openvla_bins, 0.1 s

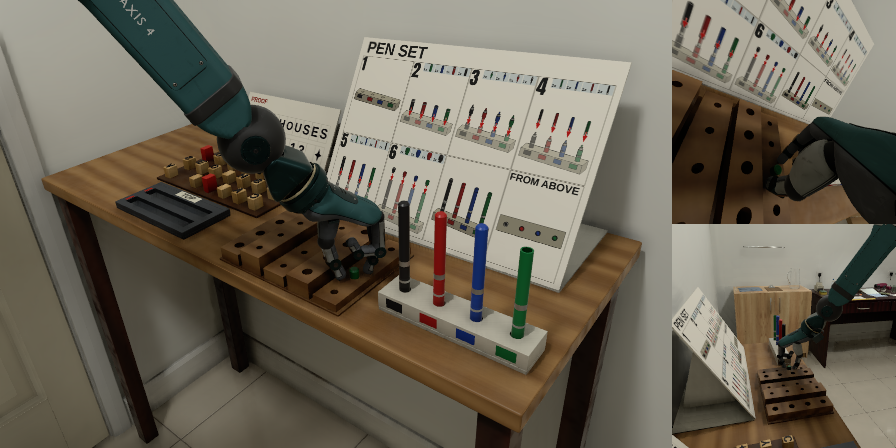R 25 59 768, 7 87 49, 97 -18 19, 12, tips 15 27 125, 15 66 126, 6 44 74. Camera 1257, -7 -87 -48

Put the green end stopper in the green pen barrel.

128 128 128 128 128 128 9 129 129 127 129 127 127 128 128 128
